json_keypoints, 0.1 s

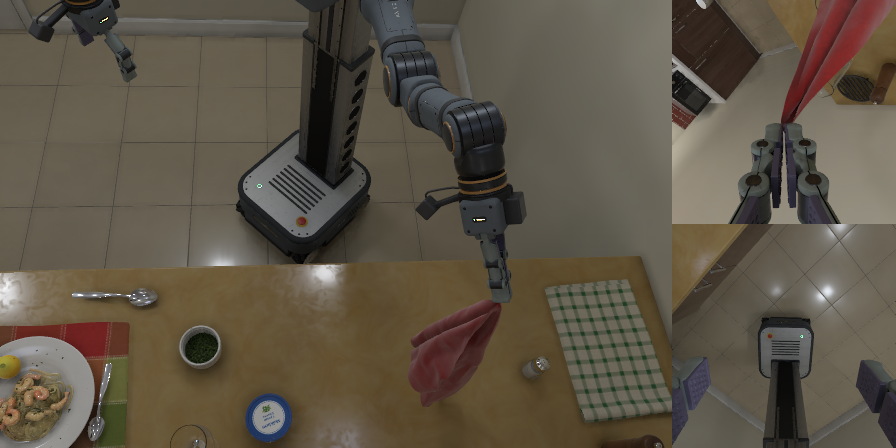R 607 28 502, 0 0 -100, 0 -100 0, 106. L 516 796 572, 33 68 -65, -86 -7 -50, 1. Camera 918 759 1295, -39 -24 -89, -66 75 8
{"right": {"points": [607.5, 27.8, 621.9, 607.3, 90.5, 501.8, 607.5, -35.4, 502.0]}, "left": {"points": [476.3, 713.7, 650.2, 506.7, 794.9, 566.5, 525.0, 796.2, 577.2]}}

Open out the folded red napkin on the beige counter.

{"right": {"points": [607.7, 27.5, 621.8, 607.5, 90.4, 501.7, 607.5, -35.6, 501.9]}, "left": {"points": [477.4, 726.3, 643.8, 503.3, 814.9, 566.3, 523.1, 814.0, 574.9]}}
